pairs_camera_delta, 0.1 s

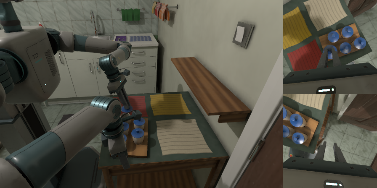R -60 252 583, 15 81 57, 25 52 -81, 32. L -79 65 864, 32 84 45, -27 53 -80, 17. Base. Camera 1437, -2 -84 -54

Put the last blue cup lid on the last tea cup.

R: position x=+0 y=+0 z=+0 | L: position x=-8 y=+29 z=+16 rotation rx=-0.1 ry=+0.1 rz=+0.1 grip=-4 | base forward=+0 left=+0 turn_left=+0.0
